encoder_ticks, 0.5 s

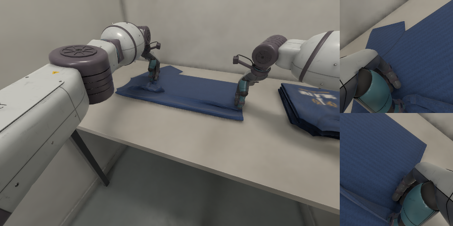R joints 134 56 -100 96 80 -78 61, 794 -331 852, -33 11 -94, 88 -32 -35, 31, tips 21 33 153, 30 84 155, 6 84 154. L joints 128 3 -97 16 100 -68 -8, 1061 105 855, -24 9 -97, -91 33 26, 27, tips 21 -34 153, 30 -82 155, 6 -82 154. Torso joints 281. Base. Head 0 40. Camera 262 0 1239, 77 0 -64, 0 -100 0
3576,2687,912,3137,2953,1156,2741,31,21,33,153,30,84,155,6,84,154,3501,2086,948,2226,3186,1274,1954,27,21,-34,153,30,-82,155,6,-82,154,281,0,0,2048,2049,2503

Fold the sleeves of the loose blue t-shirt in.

3590,2669,891,3099,2967,1170,2720,34,21,31,153,30,85,155,6,85,154,3487,2049,1082,2151,3064,1256,1914,34,21,-31,153,30,-85,155,6,-85,154,283,0,0,2048,2049,2503
